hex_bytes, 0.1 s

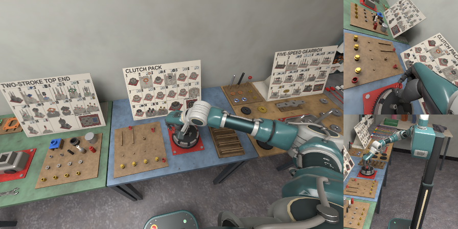R 6 606 362, 0 100 1, -83 0 56, 5, tips 15 32 125, 16 60 126, 7 44 68, -10 41 61, -21 40 55. Base. Head -11 53. Camera 1526, 0 80 60, 100 0 0

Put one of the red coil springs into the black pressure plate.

7AB76681C800800800FFF800800800800800800800800800800800800800800800800800800800800
